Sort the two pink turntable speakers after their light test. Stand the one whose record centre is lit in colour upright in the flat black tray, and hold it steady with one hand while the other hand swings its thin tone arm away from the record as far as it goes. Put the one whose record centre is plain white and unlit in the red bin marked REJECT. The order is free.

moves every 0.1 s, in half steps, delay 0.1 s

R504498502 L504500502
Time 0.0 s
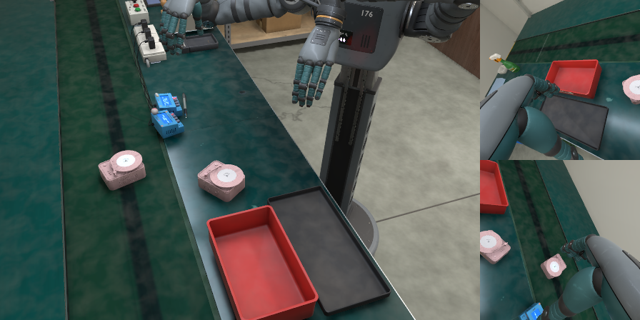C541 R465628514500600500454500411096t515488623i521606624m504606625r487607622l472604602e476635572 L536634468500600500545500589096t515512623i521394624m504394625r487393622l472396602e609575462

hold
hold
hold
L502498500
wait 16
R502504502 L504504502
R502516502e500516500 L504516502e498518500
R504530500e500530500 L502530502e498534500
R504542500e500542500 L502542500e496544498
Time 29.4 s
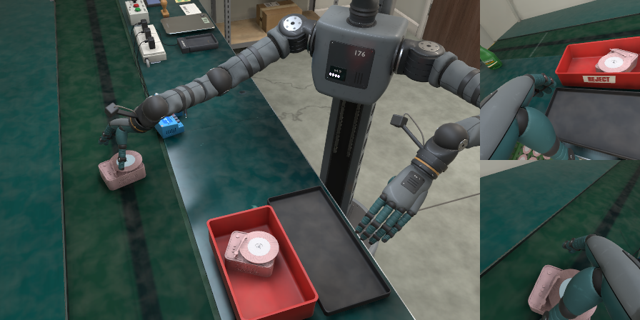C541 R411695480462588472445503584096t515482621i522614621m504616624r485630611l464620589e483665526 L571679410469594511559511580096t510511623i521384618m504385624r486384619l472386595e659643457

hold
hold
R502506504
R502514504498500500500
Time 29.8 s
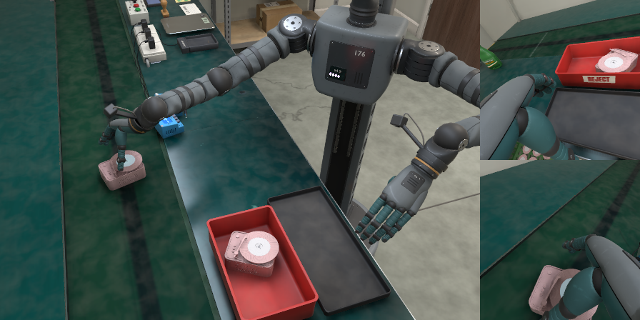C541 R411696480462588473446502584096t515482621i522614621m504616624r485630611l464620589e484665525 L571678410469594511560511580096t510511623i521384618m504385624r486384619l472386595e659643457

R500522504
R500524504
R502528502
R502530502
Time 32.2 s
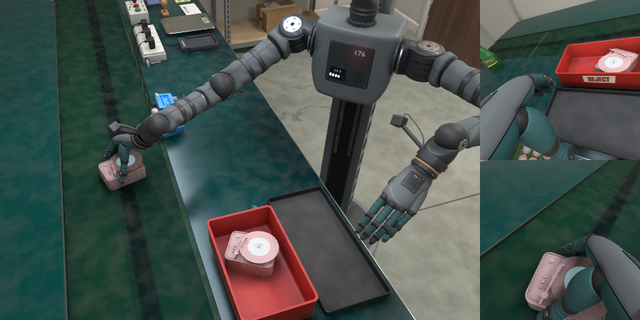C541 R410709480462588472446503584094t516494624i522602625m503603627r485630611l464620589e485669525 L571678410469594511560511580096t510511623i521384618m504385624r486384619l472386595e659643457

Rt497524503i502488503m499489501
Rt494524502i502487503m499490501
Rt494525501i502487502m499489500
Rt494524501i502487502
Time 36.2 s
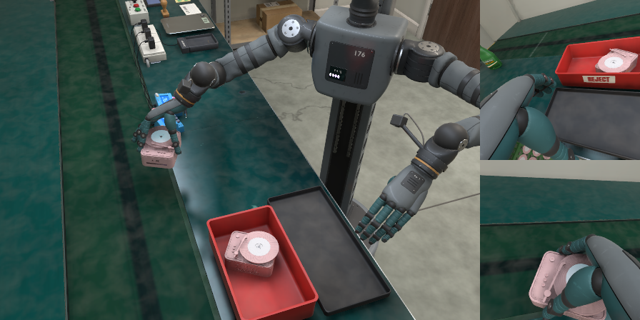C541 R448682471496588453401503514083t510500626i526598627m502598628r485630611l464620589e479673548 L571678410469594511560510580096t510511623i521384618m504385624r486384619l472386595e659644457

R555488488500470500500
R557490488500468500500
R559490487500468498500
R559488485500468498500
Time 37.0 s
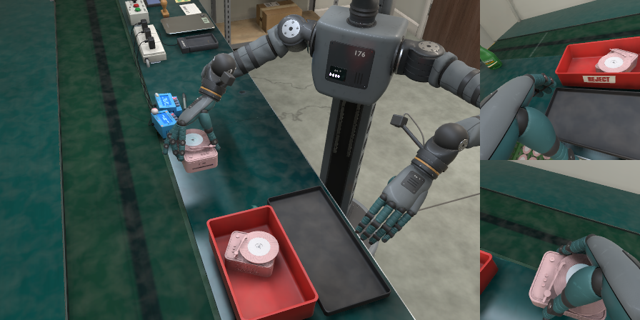C541 R474679464518588456406503466083t510500626i526598627m502598628r485630611l464620589e480674549 L571678410469594511560511580096t510511623i521384618m504385624r486384619l472386595e659644457

R563492485500468500500
R565490485500468500500
R561492483500468500500
R559494481500468500500
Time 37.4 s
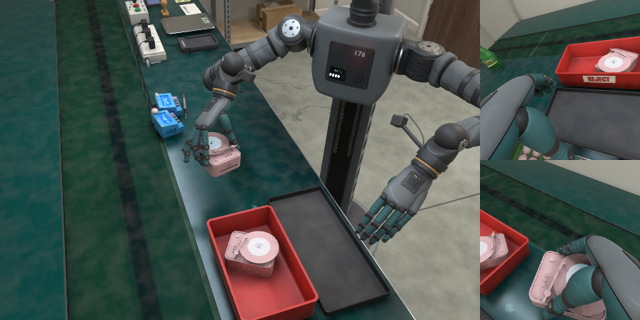C541 R488678460528588462417503444083t510500626i526598627m502598628r485630611l464620589e481675546 L571679410469594511560510580096t510511623i521384618m504385624r486384619l472386595e659644457

R561494483500468500500
R563494483500468498500
R561496483500468498500
R559498485500470500500
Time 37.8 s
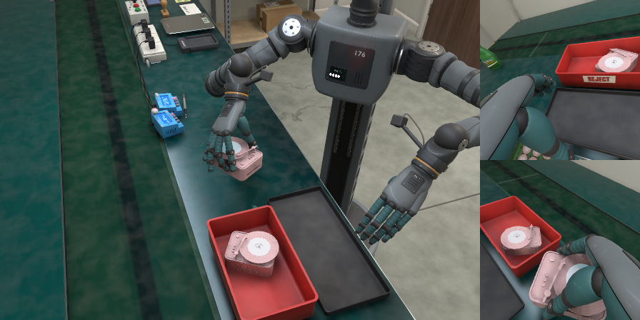C541 R502677456537588471433503425083t510500626i526598627m502598628r485630611l464620589e482676540 L571679410469594511560511580096t510511623i521384618m504385624r486384619l472386595e659644457

R557498486498470500500
R557502484498470500500
R555502482500470500500
R555502482500470500500
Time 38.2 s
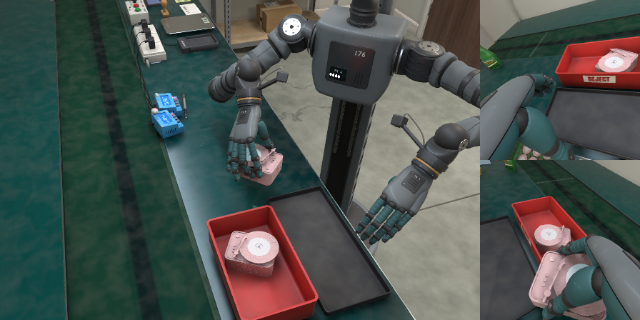C541 R515677452543588480453503412083t510500626i526598627m502598628r485630611l464620589e485677534 L571679410469594511560511580096t510511623i521384618m504385624r486384619l472386595e659644457

R555504484500470500500
R553506484500470500500
R551506484498472500500
R547504484498474500500
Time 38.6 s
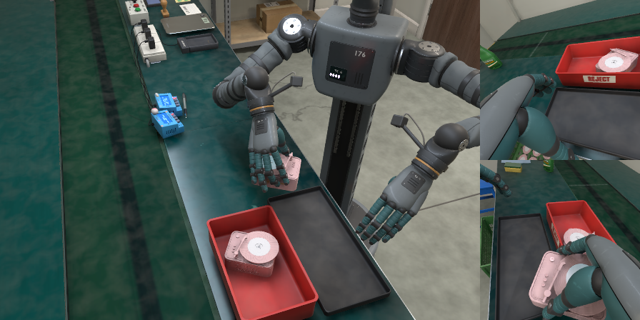C541 R527679448546588491474503403083t510500626i526598627m502598628r485630611l464620589e489677527 L571679410469594511559511580096t510511623i521384618m504385624r486384619l472386595e659644457

R547506486500472500500
R545508487500472500500
R543514489500474500500
R541516489498476500500
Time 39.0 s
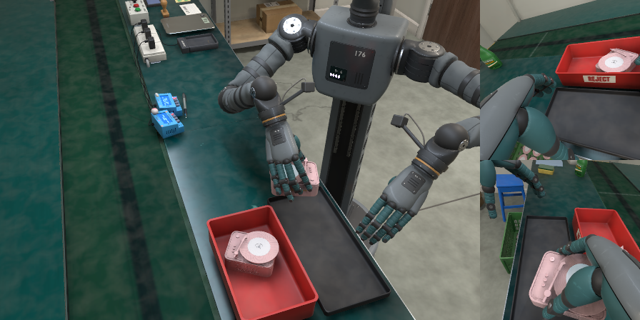C541 R538681445547588501495503400083t510500626i526598627m502598628r485630611l464620589e493677520 L571679410469594511559511580096t510511623i521384618m504385624r486384619l472386595e659644457

R535518487498476500500
R531520486500476500500
R525522486500476500500
R519522487498478498500
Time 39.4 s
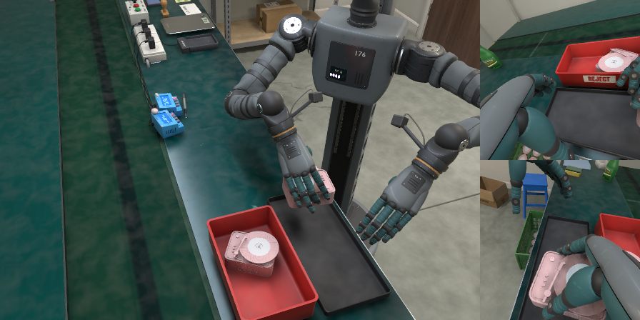C541 R546686442546588510514504401083t510500626i526598627m502598628r485630611l464620589e498677515 L571679410469594511559511580096t510511623i521384618m504385624r486384619l472386595e659644457

R513524489498482500500
R509526491500486500500
R506524494
R502522496
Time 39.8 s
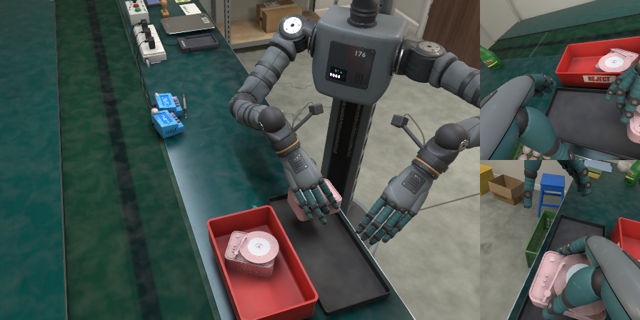C541 R548692439545588516527503404083t510500626i526598627m502598628r485630611l464620589e501678512 L571679410469594511559511580096t510511623i521384618m504385624r486384619l472386595e659644457

R500512498
R498502502498500500500
hold
hold
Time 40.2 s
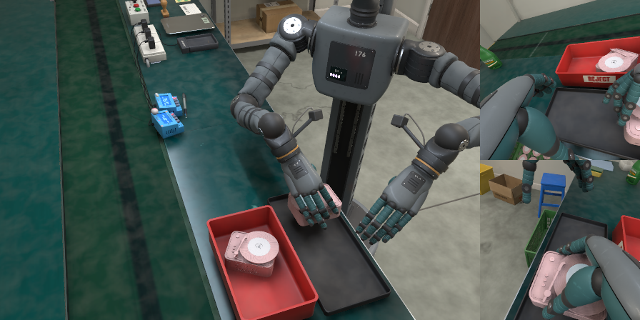C541 R548694438545588515527503404083t510500626i526598627m502598628r485630611l464620589e502679513 L571679410469594511560511580096t510511623i521384618m504385624r486384619l472386595e659644457

R500498502
hold
R500502502
R498508502
R496514500
R496518498
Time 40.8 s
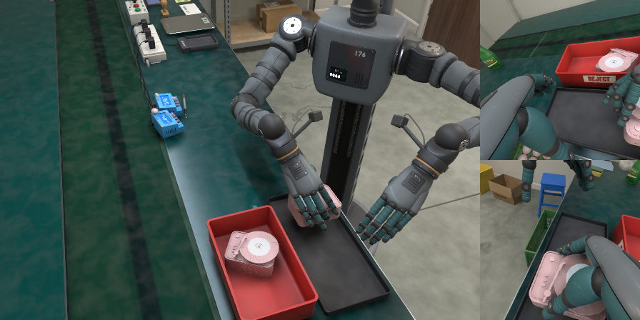C541 R549695438545588515527503404083t510500626i526598627m502598628r485630611l464620589e502680513 L571679410469594511559511580096t510511623i521384618m504385624r486384619l472386595e659644457

R496522498
R496522500
R496520500
R496518500
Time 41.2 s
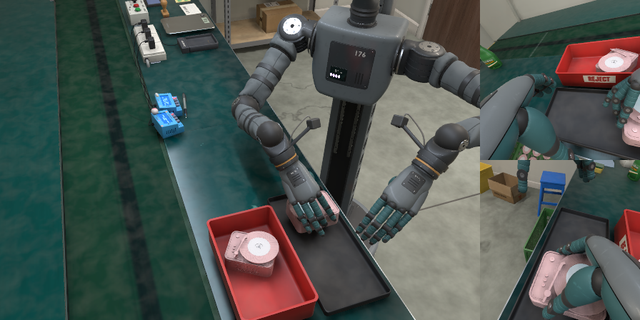C541 R548700437545588515527503404083t510500626i526598627m502598628r485630611l464620589e503681514 L571679410469594511560511580096t510511623i521384618m504385624r486384619l472386595e659644457

R498512502
hold
hold
hold
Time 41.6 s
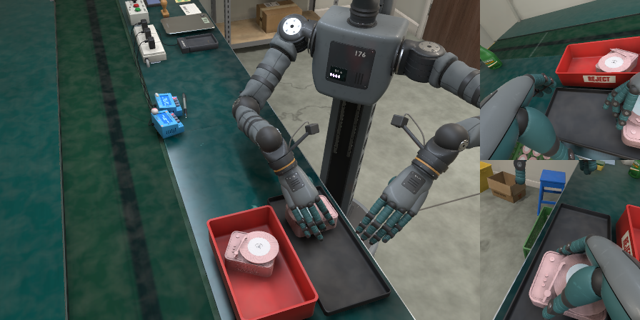C541 R547704437545588515527503404083t510500626i526598627m502598628r485630611l464620589e503682514 L571679410469594511560511580096t510511623i521384618m504385624r486384619l472386595e659644457

hold
hold
R496498502
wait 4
R500502502
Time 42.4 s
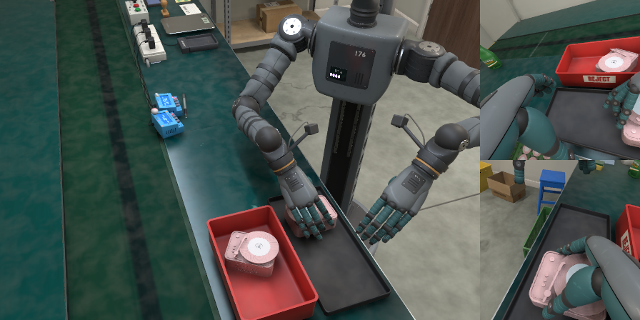C541 R547704437545588515527503404083t510500626i526598627m502598628r485630611l464620589e503682515 L571679410469594511560511580096t510511623i521384618m504385624r486384619l472386595e659644457

R500504502
R500504502
R500502504
R498502504
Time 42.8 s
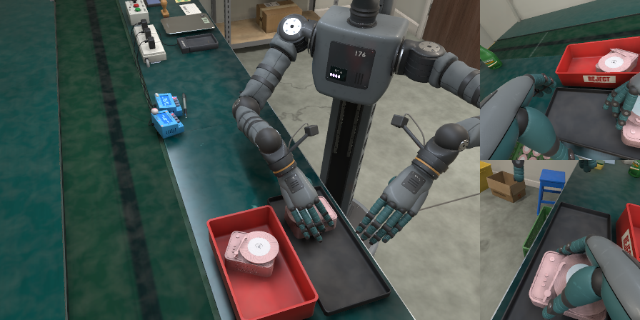C541 R547705437545588515527503404083t510500626i526598627m502598628r485630611l464620589e503683515 L571679410469594511560511580096t510511623i521384618m504385624r486384619l472386595e659644457

hold
R498504504
R498506504
R498498502
hold
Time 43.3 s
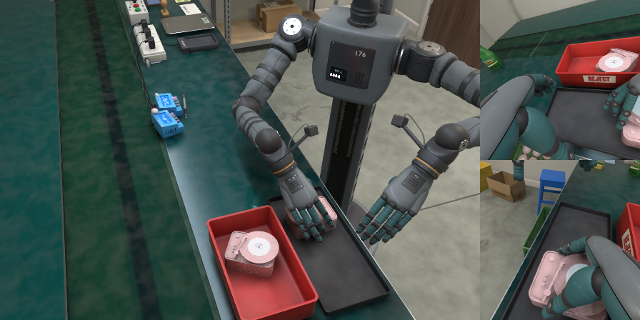C541 R547705437545588515527503404083t511500626i526598627m502598628r485630611l464620589e503683515 L571679410469594511559511580096t510511623i521384618m504385624r486384619l472386595e659644457

hold
R500498504
hold
hold
R500500502500500502500
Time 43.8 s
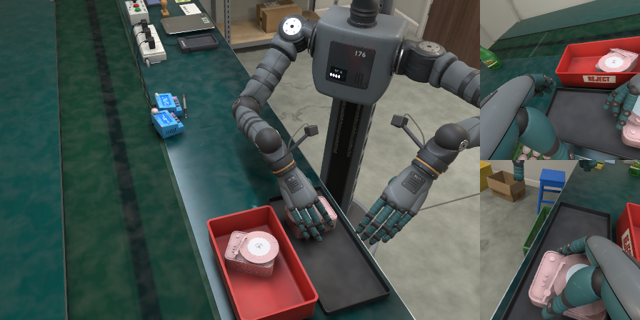C541 R547705437545588515527503404083t511500626i526598627m502598628r485630611l464620589e503683515 L571679410469594511560511580096t510511623i521384618m504385624r486384619l472386595e659644457

R500500502502500502500
R500502502
R500502502502500500500
R500502502502500502500
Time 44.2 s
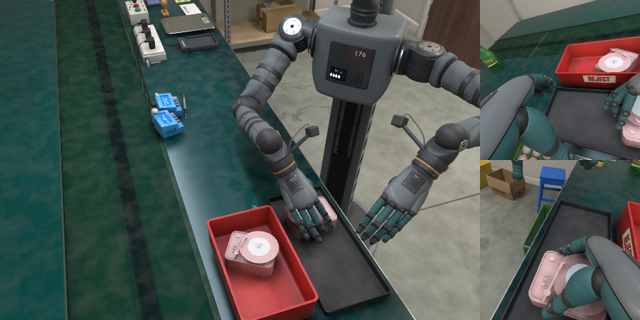C541 R547705437545588517527505404083t511500626i526598627m502598628r485630611l464620589e503682514 L571679410469594511560511580096t510511623i521384618m504385624r486384619l472386595e659644457

R500502502502500502500
R500502502
hold
hold
Lt505497502i500498499
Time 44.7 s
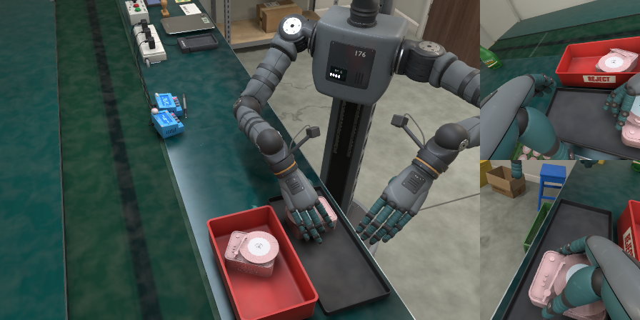C541 R547705437544588518527506404083t511500626i526598627m502598628r485630611l464620589e504681513 L571679410469594511559511580096t510511623i521384618m504385624r486384619l472386595e659644457

Lt533480503i502491495m500493498r500498499
Lt558451492i503485491m500482494r499489495l498498499
Lt557426472i505478483m500474487r497479487l494496496
Lt523416455i504484485m500477486r497481486l491494493
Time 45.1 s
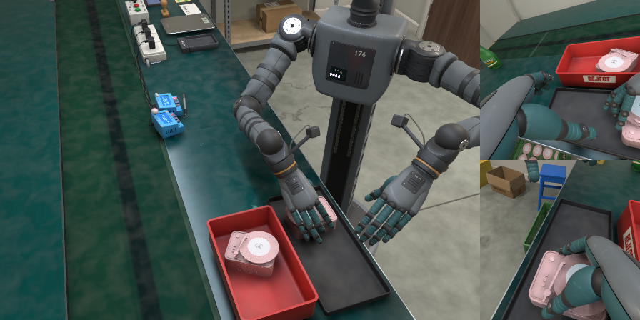C541 R547705437544588518527506404083t511500626i526598627m502598628r485630611l464620589e504681513 L571679410469594511559511580092t559478621i523371611m504371620r486376615l471385595e659644457

Lt489434461i502491491m501486490r498487489l491492491
Li501496495m501491491r499491491
Lt488490496i501499499m500496496r499494494l497496495
Lt493501505i501507507m500523514r500507506l499500500
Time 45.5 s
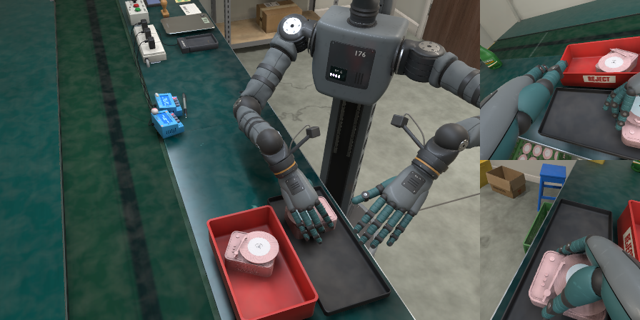C541 R547705437544588518527506404083t511500626i526598627m502598628r485630611l464620589e504681513 L571679410469594511559511580032t562400577i527358598m505350606r483358600l461379588e659644457

Lt491510513i502517515m500580516r502549523l502523514
Lt483516515i502523517m501604476r506594502l511565510
Lt478517511i501523515m501574441r507590452l516579476
Lt483511505r504550442l512552452
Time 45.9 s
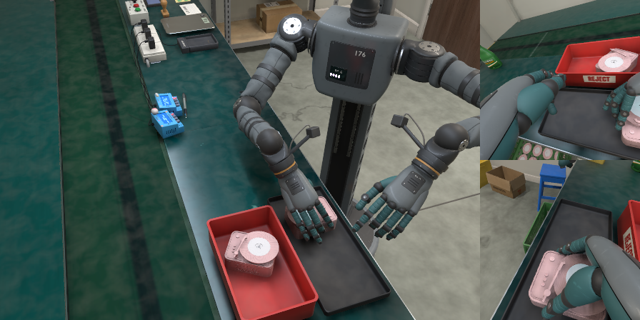C541 R547705437544588518527506404083t511500626i526598627m502598628r485630611l464620589e504681513 L571679410469594511560510580000t546413592i529378615m505450602r487437613l469430603e659644457

Lt491503499l507516460
Lt497503500i500504501m500500494l503500487
Lr500499495l501499495
L501500508r500500498l500500498
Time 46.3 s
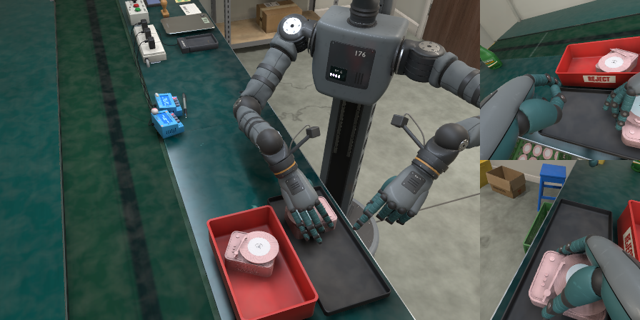C541 R547705437544588518527506404083t511500626i526598627m502598628r485630611l464620589e504681513 L571679410469594511559511580000t533420593i529390621m505460565r490464563l478463557e659644457

L501504516498504498500r500500498l500500498
L502506524496506496500r500499498l500500499
L502504528496506496500r500499499
L504504532496506496500r500499499
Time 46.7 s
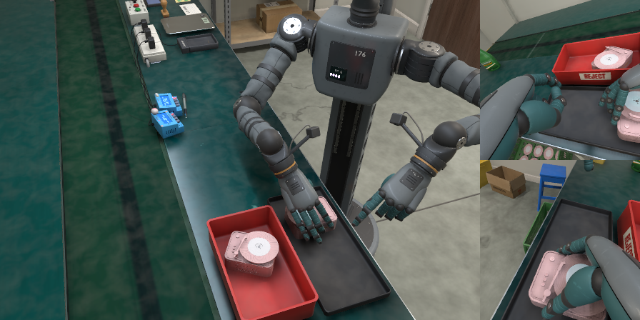C541 R547705437544588518527506404083t511500626i526598627m502598628r485630611l464620589e504681513 L571680413471595510562511578000t533422594i529391621m505460564r490463559l478463555e660644458

L505508536496506496500
L501510540496506496500
L497512542498506496500
L495514542498508496500
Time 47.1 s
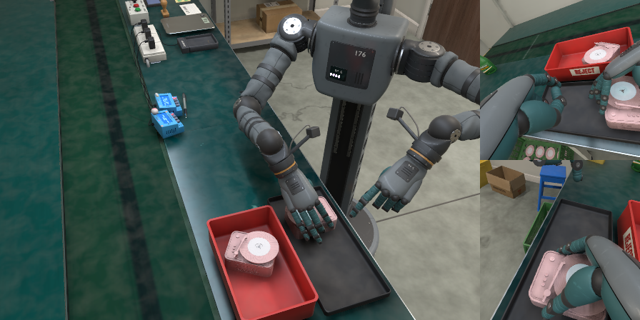C541 R547705437544588518527506404083t511500626i526598627m502598628r485630611l464620589e504681513 L572681421473596508566512574000t533422594i529391621m505460564r490462559l478463554e663644461

L493518543496508496500
L491518545496506496500
L489520545496506496500
L489520541496508496500
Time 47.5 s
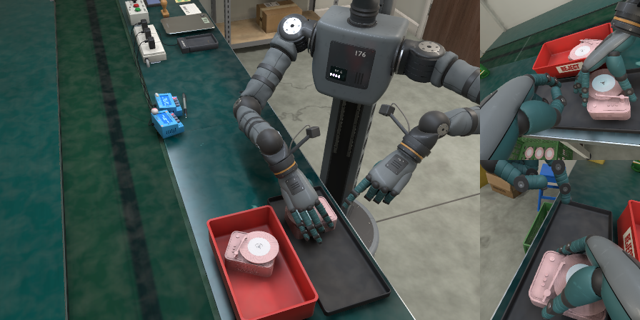C541 R547705437544588518527506404083t511500626i526598627m502598628r485630611l464620589e504681513 L571685430476597506570512571000t533422594i529391621m505460564r490462559l478463554e664645462

L487520539496508496500
L485520535496508496500
L482522533496506496500
L482522529496506498500
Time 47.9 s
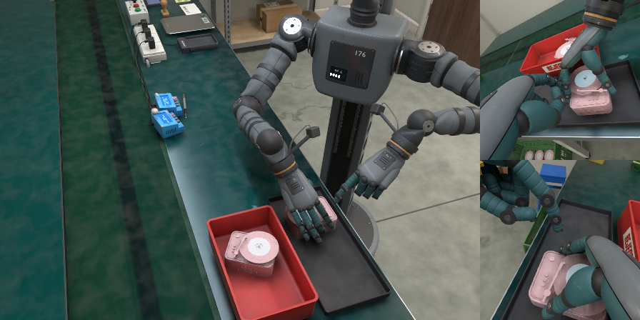C541 R547705437544588518527506404083t511500626i526598627m502598628r485630611l464620589e504681513 L568690437480598504574513566000t533422594i529391621m505460564r490462559l478463554e663646461

L480524524498506498500
L479524518498506496500
L479522512496506496500
L482520505
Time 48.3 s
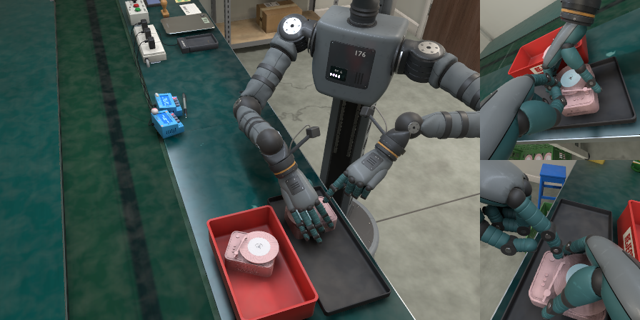C541 R547705437544588518527506404083t511500626i526598627m502598628r485630611l464620589e504681513 L564696442482598503577512562000t533422594i529391621m505460564r490462559l478463554e660649458

L484518501
L488512501
hold
hold
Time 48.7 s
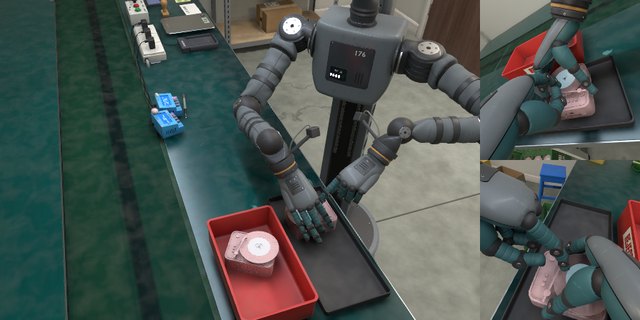C541 R547705437544588518527506404083t511500626i526598627m502598628r485630611l464620589e504681513 L561699442482598502578512562000t533422594i529391621m505460564r490462559l478463554e656651456

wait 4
L498498502
hold
hold
hold
L498500502
L496502502
L496502502
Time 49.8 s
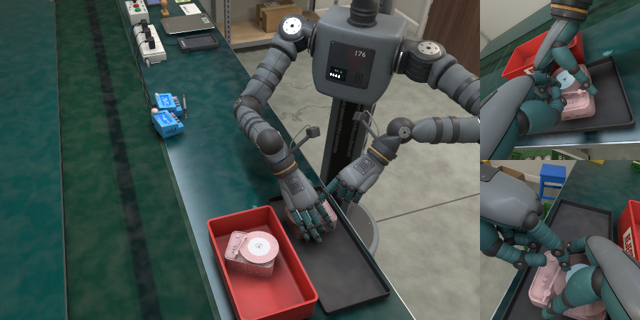C541 R547705437544588518527506404083t511500626i526598627m502598628r485630611l464620589e504681513 L561699442482598502578513562000t533422594i529391621m505460564r490462559l478463554e656651456

L496504502
L496506502
L496506500
L496506500
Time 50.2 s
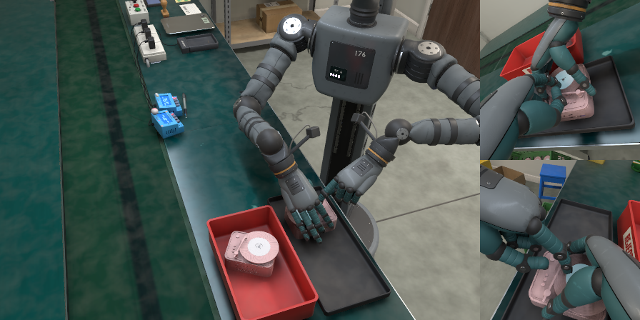C541 R547705437544588518527506404083t511500626i526598627m502598628r485630611l464620589e504681513 L560700442482598502578512562000t533422594i529391621m505460564r490462559l478463554e655652456

L498508502
L498506502
L498504502
hold
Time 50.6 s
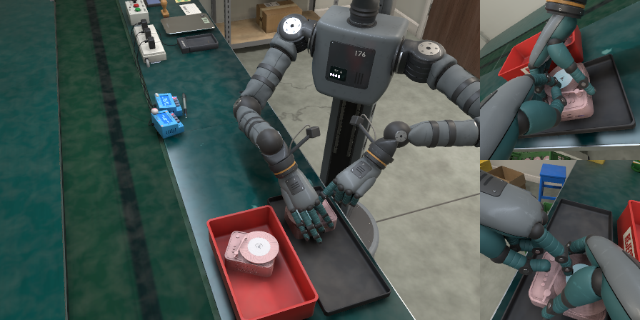C541 R547705437544588518527506404083t511500626i526598627m502598628r485630611l464620589e504681513 L559702441482598502578513562000t533422594i529391621m505460564r490462559l478463554e654652456

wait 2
L500500504
L504502504
L506502502
L506498502
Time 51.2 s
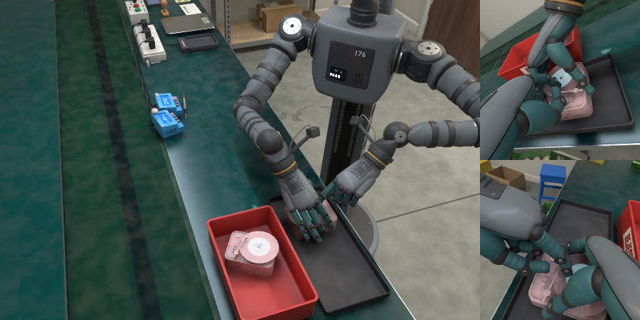C541 R547705437544588518527506404083t511500626i526598627m502598628r485630611l464620589e504681513 L560702442482598502578513562000t533422594i529391621m505460564r490462559l478463554e655653456

L504498504
L504498502
L504498502
L504498502
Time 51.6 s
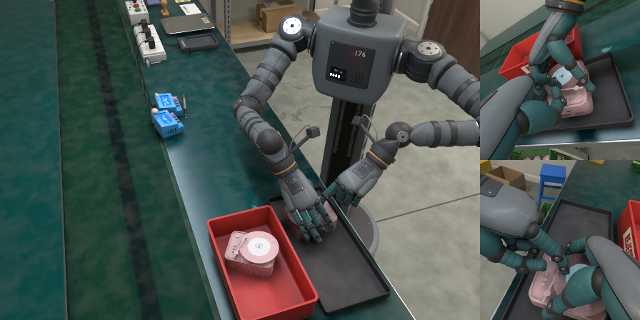C541 R547705437544588518527506404083t511500626i526598627m502598628r485630611l464620589e504681513 L561702442482598502578513562000t533422594i529391621m505460564r490462559l478463554e656652456

L504498504
L504498504
L502500504
L502500504
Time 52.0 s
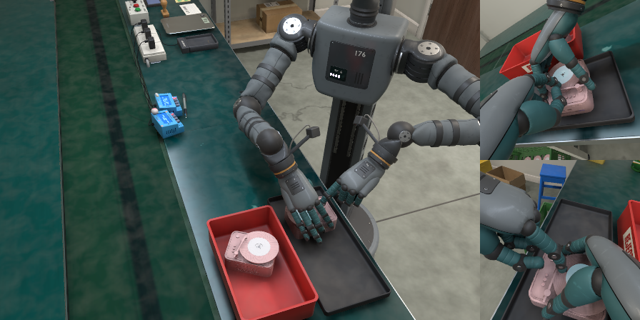C541 R547705437544588518527506404083t511500626i526598627m502598628r485630611l464620589e504681513 L562702442482598502578513562000t533422594i529390621m505460564r490462559l478463554e657652457

L504500504
L504502504
L504502504
L504500504i500500501
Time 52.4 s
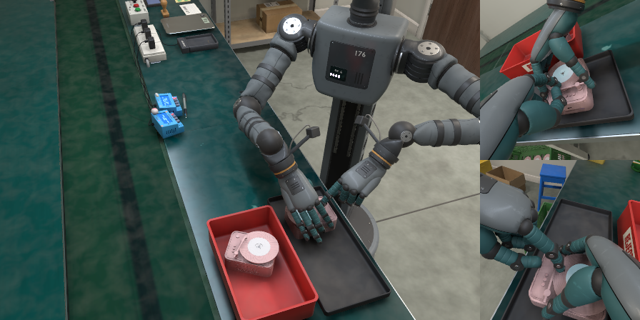C541 R547705437544588518527506404083t511500626i526598627m502598628r485630611l464620589e504681513 L563702442482598502578513562000t533422594i529390621m505460564r490462559l478463554e658652457

L504498502
L504500502
L504500504
L504500506
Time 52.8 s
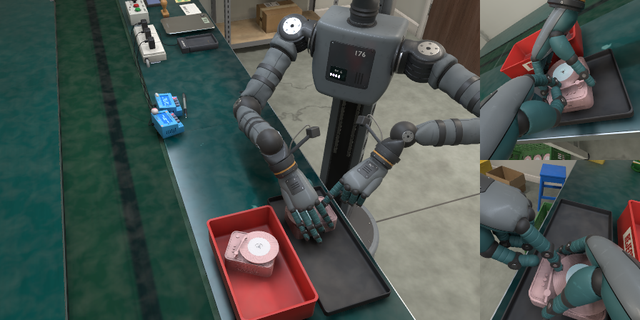C541 R547705437544588518527506404083t511500626i526598627m502598628r485630611l464620589e504681513 L564702442482598502578513562000t533422594i529390622m505460564r490462559l478463554e659652458

L504500504i499500500
L506500504
L506500504
L506502504
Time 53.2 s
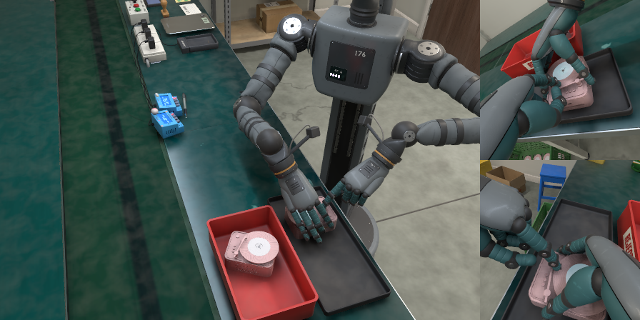C541 R547705437544588518527506404083t511500626i526598627m502598628r485630611l464620589e504681513 L565702442482598502578513562000t533422594i529388621m505460564r490462559l478463554e660652459

L504502504i499504501
L504502504
R500498502 L498500502
Li499506502
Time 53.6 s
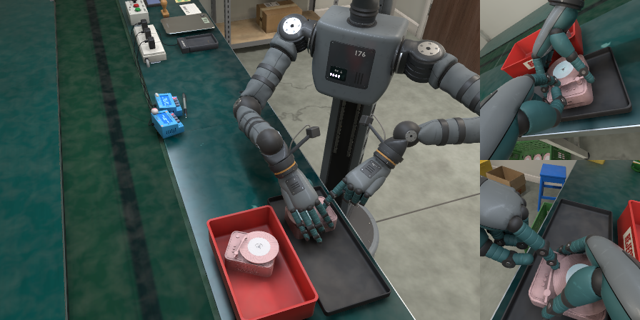C541 R547705437544588518527506404083t511500626i526598627m502598628r485630611l464620589e504681513 L566702443482598502578513561000t533422594i529387620m505460564r490462559l478463554e661652459

hold
L500500502
Li499505502
Li499506502
L498502502
L496500500i499506502
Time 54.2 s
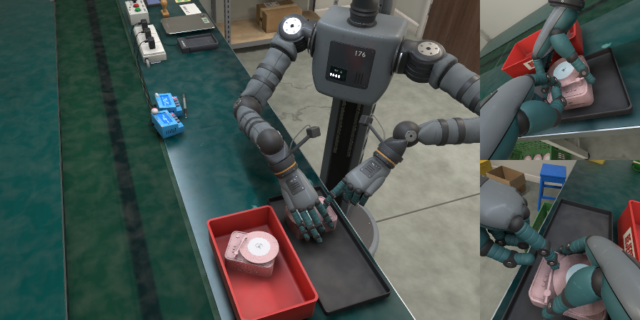C541 R547705437544588518527506404083t510500626i526598627m502598628r485630611l464620589e504681513 L565702442482598502578513562000t533422594i529389621m505460564r490462559l478463554e660652459

L494500500i499506503
L494500500i499506503
L494500500i499504502
L494502500
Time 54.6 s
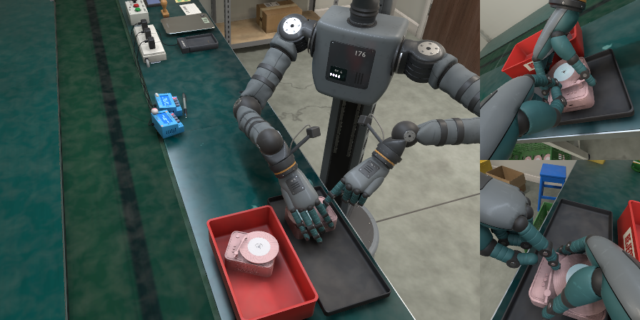C541 R547705437544588518527506404083t510500626i526598627m502598628r485630611l464620589e504681513 L564702442482598502578513562000t533422594i529393623m505460564r490462559l478463554e659652459

L494504500i499503501
hold
Li499502500
hold
